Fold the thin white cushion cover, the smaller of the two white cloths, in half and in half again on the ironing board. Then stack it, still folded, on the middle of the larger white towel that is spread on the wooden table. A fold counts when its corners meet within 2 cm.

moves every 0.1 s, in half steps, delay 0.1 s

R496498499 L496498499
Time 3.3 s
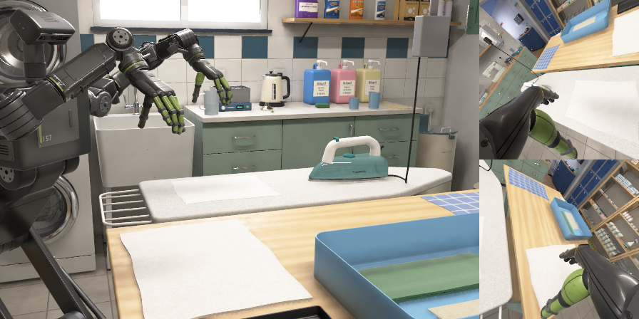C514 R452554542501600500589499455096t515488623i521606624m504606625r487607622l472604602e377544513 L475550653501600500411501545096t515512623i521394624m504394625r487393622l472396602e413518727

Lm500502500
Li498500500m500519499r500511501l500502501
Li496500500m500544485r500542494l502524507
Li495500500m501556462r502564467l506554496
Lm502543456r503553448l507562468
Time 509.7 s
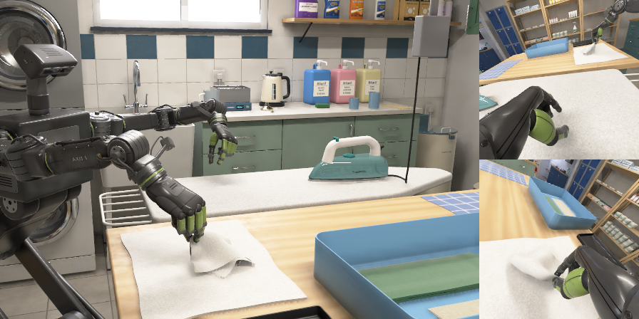C514 R477601482514598515588495453000t515540623i516554624m507545563r490543556l478542551e381569517 L481600644476589461436515575017t515476624i515431625m506457574r490460566l479461560e424580730

hold
R502480502497500495500
R508462502493502493500
R508450502492502490500
R510448502490502490500
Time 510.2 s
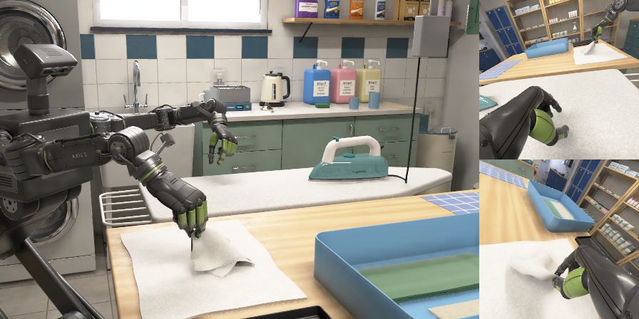C514 R478597482516598512588491453000t515540623i516554624m507545563r490543556l478542551e381568517 L481600644476589461436515575017t515476624i515431625m506457574r490460566l479461560e424580730

R510446502490502490500
R507444503489502492500
R506444503489504492500
R506444503489504492500t503521491
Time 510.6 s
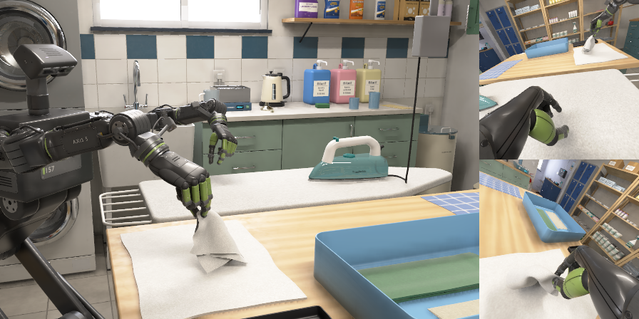C514 R481586482523597504586482452000t515540623i516554624m507545563r490543556l478542551e380564517 L481600644476589461436515575017t515476624i515431625m506457574r490460566l479461560e424580730

R506446503491502494500
R504446503491502494500
R501450504491504494500
R500454502491504494500
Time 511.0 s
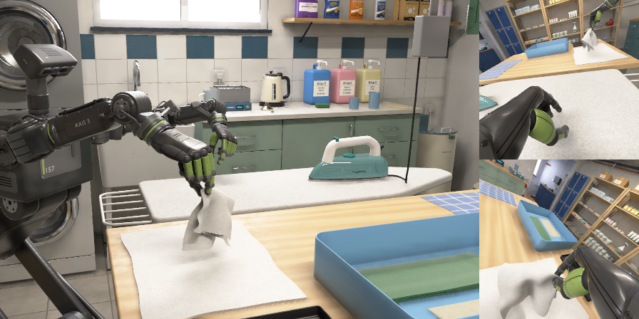C514 R483574482528596497584474452000t515540623i516554624m507545563r490543556l478542551e381559520 L481600644476589461436515575017t515476624i515431625m506457574r490460566l479461560e424580730

R500460502493502495500
R500468502
R498482502498500498500
R498492500498500500500
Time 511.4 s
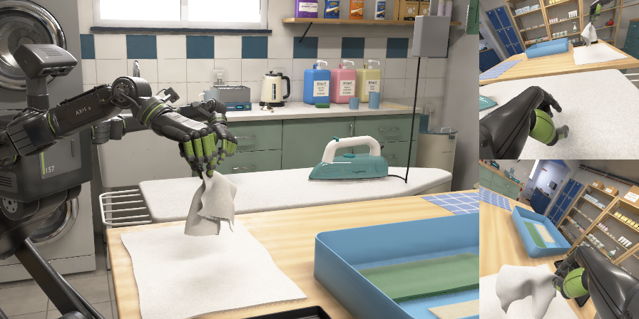C514 R484566483531595491582469452000t515540623i516554624m507545563r490543556l478542551e382555522 L481600644476589461436515575017t515476624i515431625m506457574r490460566l479461560e424580730

hold
hold
hold
hold
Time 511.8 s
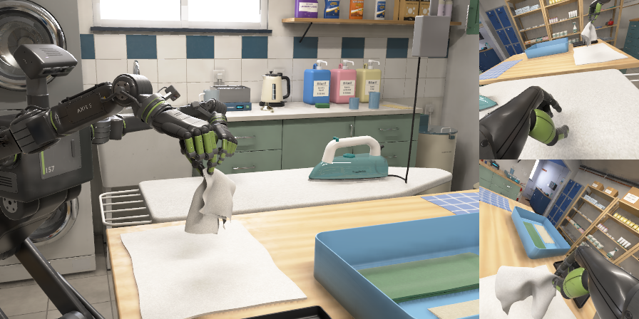C514 R484565483531595491582468452000t515540623i516554624m507545563r490543556l478542551e382554523 L481600644476589461436515575017t515476624i515431625m506457574r490460566l479461560e424580730

hold
hold
hold
hold
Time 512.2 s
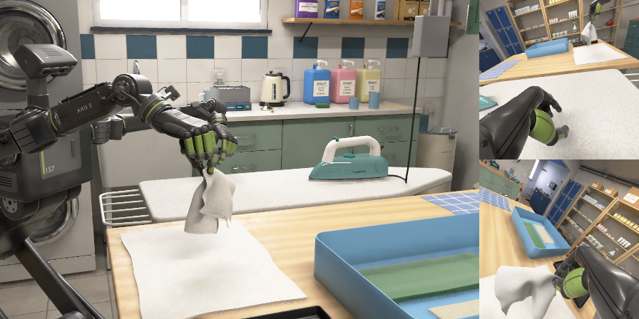C514 R484565483531595491582468452000t515540623i516554624m507545563r490543556l478542551e382554523 L481600644476589461436515575017t515476624i515431625m506457574r490460566l479461560e424580730

hold
hold
hold
hold
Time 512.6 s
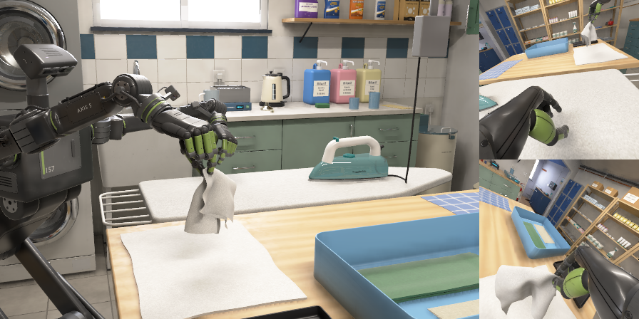C514 R484565483531595491582468452000t515540623i516554624m507545563r490543556l478542551e382554523 L481600644476589461436515575017t515476624i515431625m506457574r490460566l479461560e424580730

hold
hold
hold
hold
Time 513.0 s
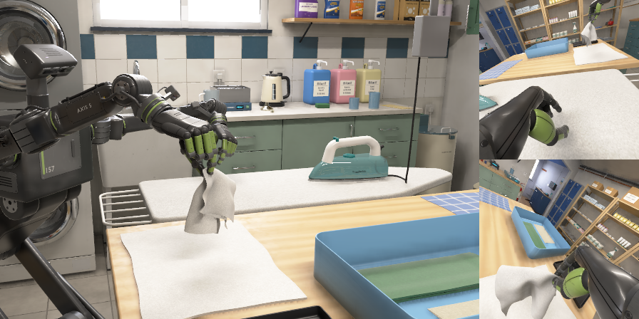C514 R484565483531595491582468452000t515540623i516554624m507545563r490543556l478542551e382554523 L481600644476589461436515575017t515476624i515431625m506457574r490460566l479461560e424580730

hold
R497498504496496501500
R500498508491492502500
R504498511487488504500
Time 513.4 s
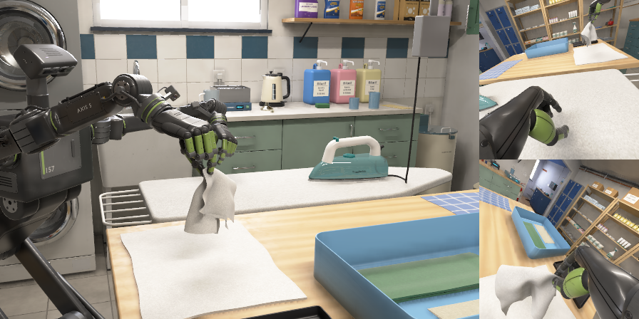C514 R484565483531595490583468454000t515540623i516554624m507545563r490543556l478542551e382554523 L481600644476589461436515575017t515476624i515431625m506457574r490460566l479461560e424580730

R506498513485484503500e503496507
R506498513483482505500e502496509
R506496513481482504500e504500509
R507498518481480504500e505502507
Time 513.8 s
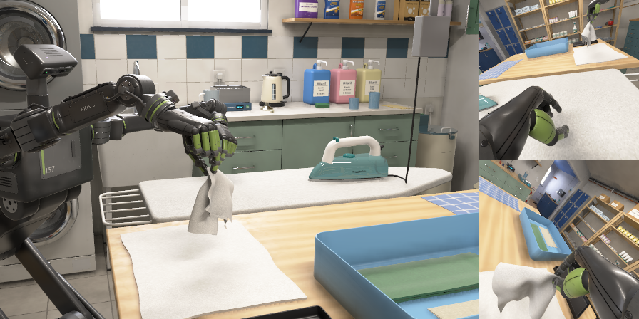C514 R486565485529594482588467467000t515540623i516554624m507545563r490543556l478542551e383554524 L481600644476589461436515575017t515476624i515431625m506457574r490460566l479461560e424580730

R507500516479480504500
R507498516478478506500
R507498516480480506500
R507498518481480504500
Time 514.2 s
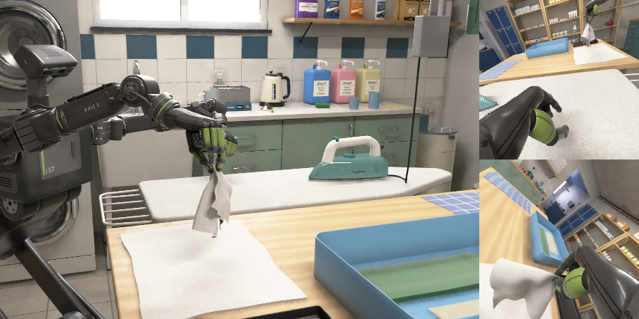C514 R488565488529592472593466486000t515540623i516554624m507545563r490543556l478542551e384554526 L481600644476589461436515575017t515476624i515431625m506457574r490460566l479461560e424580730

R505498515479480504500
R506498513478480506500
R507498516478478506500
R507498518481480504500
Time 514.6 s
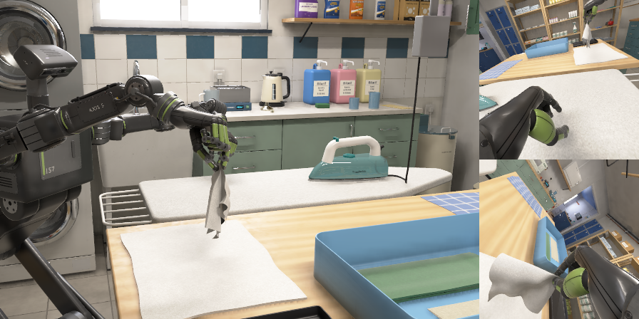C514 R490565491530588463595470505000t515540623i516554624m507545563r490543556l478542551e385554527 L481600644476589461436515575017t515476624i515431625m506457574r490460566l479461560e424580730

R505498515481482504500
R504498513481482504500
R504500511483482505500
R502500509487486504500
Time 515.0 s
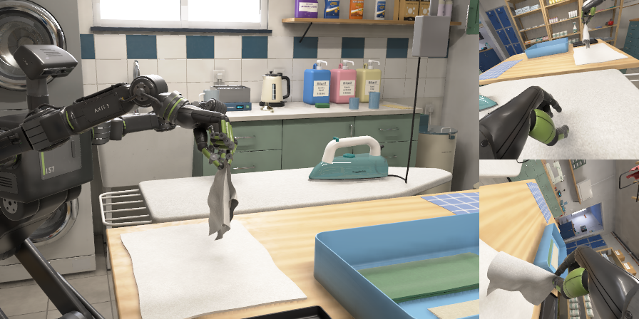C514 R493564495533583454594476523000t515540623i517554624m507545563r490543556l478542551e387554529 L481600644476589461436515575017t515476624i515431625m506457574r490460566l479461560e424580730

R500498508489490502500
R499498506494494501500
R496498501
Ri504480490
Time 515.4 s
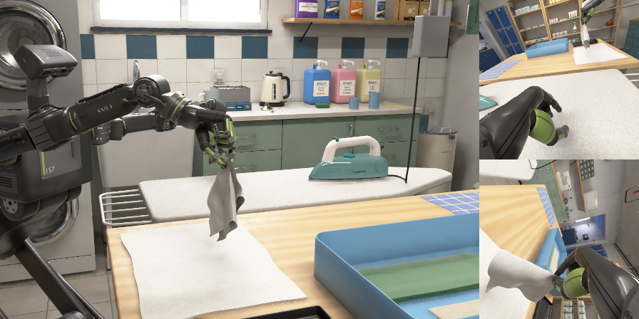C514 R494565496535580450592480533000t515540623i517554624m507545563r490543556l478542551e388555531 L481600644476589461436515575017t515476624i515431625m506457574r490460566l479461560e424580730

hold
hold
hold
hold
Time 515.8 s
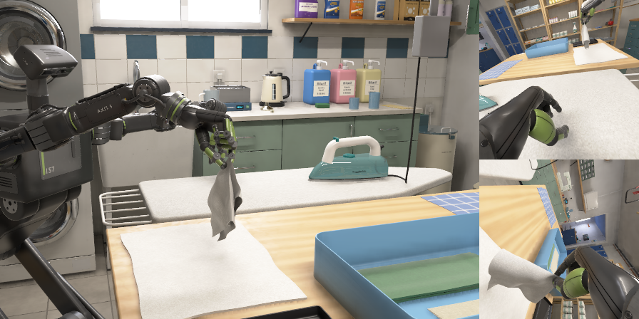C514 R494565496535580450592480533000t515540623i517554624m507545563r490543556l478542551e388555531 L481600644476589461436515575017t515476624i515431625m506457574r490460566l479461560e424580730

hold
hold
hold
hold
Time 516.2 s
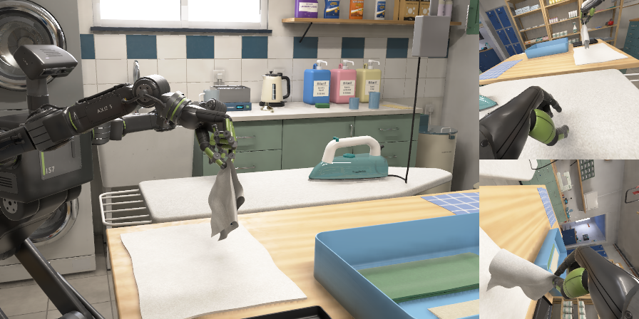C514 R494565496535580450592480533000t515540623i517553624m507545563r490543556l478542551e388555531 L481600644476589461436515575017t515476624i515431625m506457574r490460566l479461560e424580730

hold
hold
hold
hold
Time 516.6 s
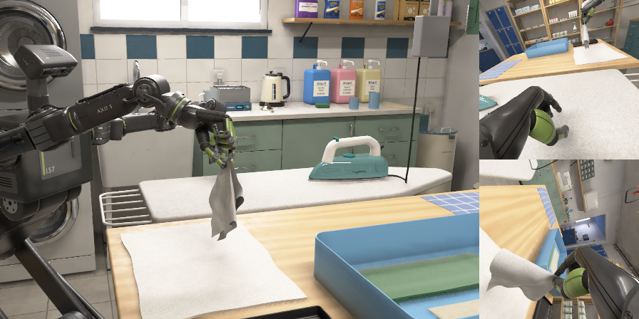C514 R494565496535580450592480533000t515540623i517553624m507545563r490543556l478542551e388555531 L481600644476589461436515575017t515476624i515431625m506457574r490460566l479461560e424580730

hold
hold
hold
hold
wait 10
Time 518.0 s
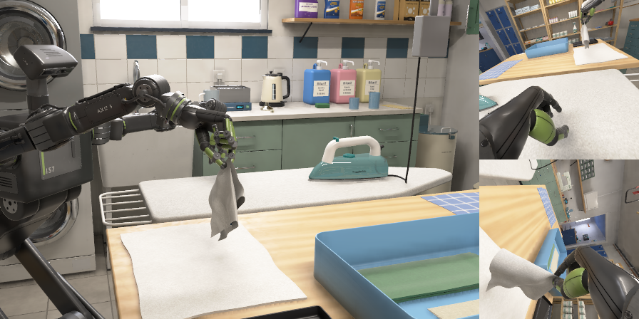C514 R494565496535580450592480533000t515539623i517553624m507545563r490543556l478542551e388555531 L481600644476589461436515575017t515476624i515431625m506457574r490460566l479461560e424580730

hold
hold
hold
hold
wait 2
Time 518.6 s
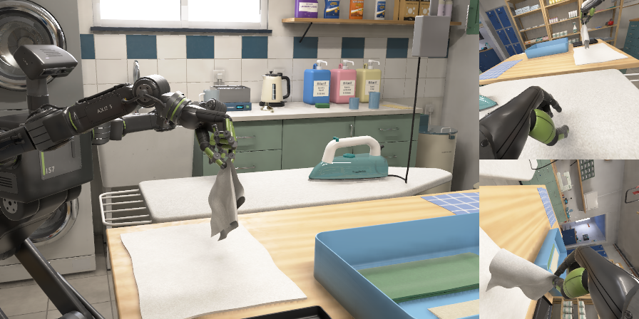C514 R494565496535580450592480533000t514539623i517553624m507545563r490543556l478542551e388555531 L481600644476589461436515575017t515476624i515431625m506457574r490460566l479461560e424580730

hold
hold
hold
hold
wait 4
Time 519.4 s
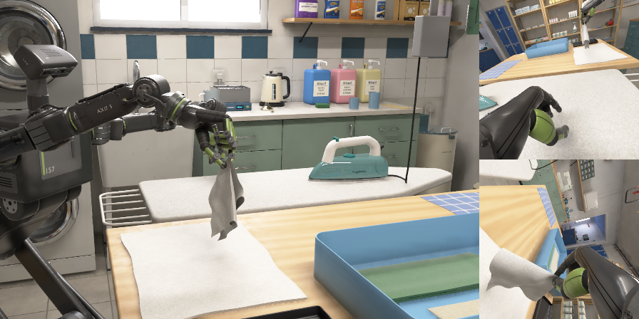C514 R494565496535580450592480533000t514539623i517553624m507545563r490543556l478542551e388555531 L481600644476589461436515575017t515476624i515431625m506457574r490460566l479461560e424580730

hold
hold
hold
hold
hold
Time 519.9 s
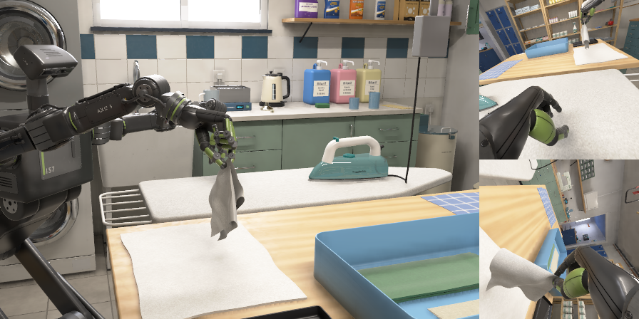C514 R494565496535580450592480533000t514539623i517553624m507545563r490543556l478542551e388555531 L481600644476589461436515575017t515476624i515431625m506457574r490460566l479461560e424580730

hold
hold
hold
hold
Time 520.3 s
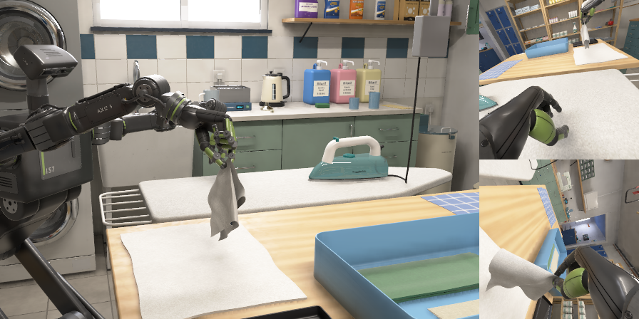C514 R494565496535580450592480533000t514539623i517553624m507545563r490543556l478542551e388555531 L481600644476589461436515575017t515476624i515431625m506457574r490460566l479461560e424580730

hold
hold
hold
hold
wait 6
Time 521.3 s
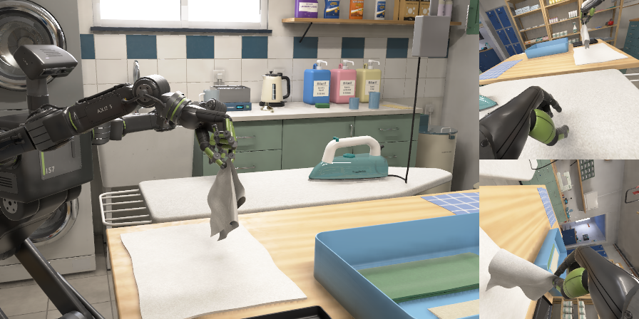C514 R494565496535580450592480533000t514539623i517553624m507545563r490543556l478542551e388555531 L481600644476589461436515575017t515476624i515431625m506457574r490460566l479461560e424580730

hold
hold
hold
hold
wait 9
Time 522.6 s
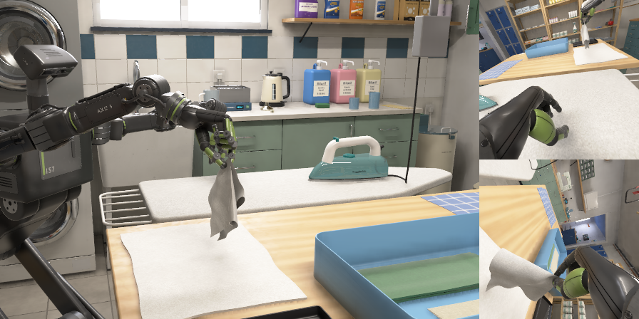C514 R494565496535580450592480533000t514539623i517553624m507545563r490543556l478542551e388555531 L481600644476589461436515575017t515476624i515431625m506457574r490460566l479461560e424580730

hold
hold
hold
hold
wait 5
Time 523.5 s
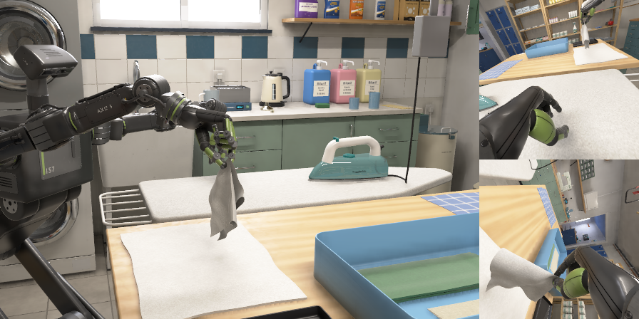C514 R494565496535580450592480533000t514539623i517553624m507545563r490543556l478542551e388555531 L481600644476589461436515575017t515476624i515431625m506457574r490460566l479461560e424580730

hold
hold
hold
hold
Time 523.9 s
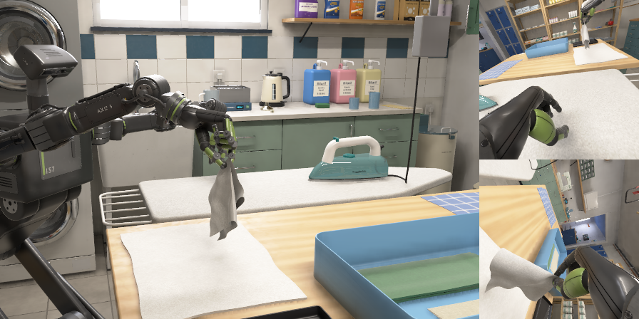C514 R494565496535580450592480533000t514539623i517553624m507545563r490543556l478542551e388555531 L481600644476589461436515575017t515476624i515431625m506457574r490460566l479461560e424580730

hold
hold
hold
hold
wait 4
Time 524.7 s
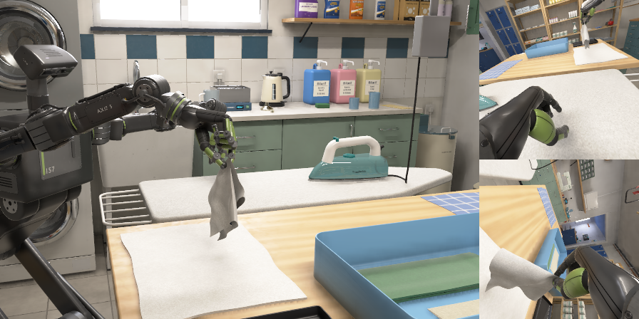C514 R494565496535580450592480533000t514539623i517553624m507545563r490543556l478542551e388555531 L481600644476589461436515575017t515476624i515431625m506457574r490460566l479461560e424580730

hold
hold
hold
hold
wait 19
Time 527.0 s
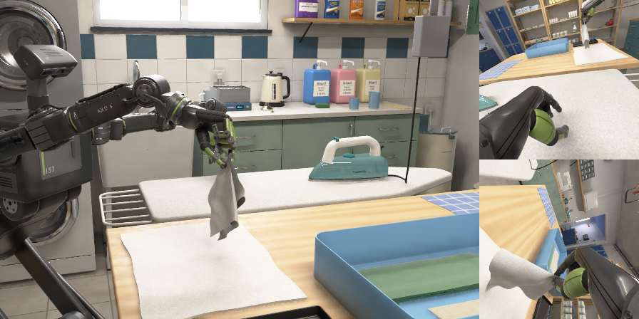C514 R494565496535580450592480533000t514539623i517553624m507545563r490543556l478542551e388555531 L481600644476589461436515575017t515476624i515431625m506457574r490460566l479461560e424580730

hold
hold
hold
R503498505503498493500
R511500508505494483500
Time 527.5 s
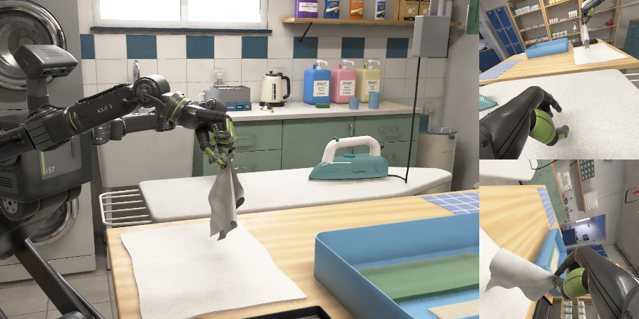C514 R494565496535580450592480533000t514539623i517553624m507545563r490543556l478542551e388555531 L481600644476589461436515575017t515476624i515431625m506457574r490460566l479461560e424580730

R517504509508492477500
R520506510511492476500
R524506515510490478500
R525510517508490481500
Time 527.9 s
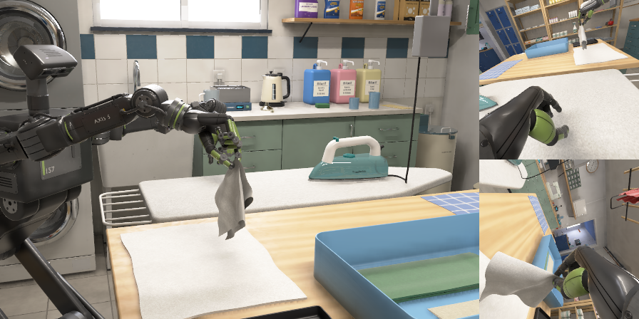C514 R499565499549576457587465535000t514539623i517553624m507545563r490543556l478542551e385560524 L481600644476589461436515575017t515476624i515431625m506457574r490460566l479461560e424580730

R525512517505490485500
R523510517504492489500
R520510514504492491500
R514508511503494493500
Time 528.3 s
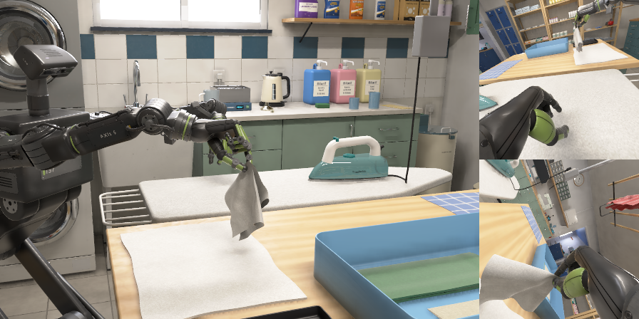C514 R505568503560572465579454539000t514539623i517553624m507545563r490543556l478542551e388564526 L481600644476589461436515575017t515476624i515431625m506457574r490460566l479461560e424580730

R505504505
hold
hold
hold
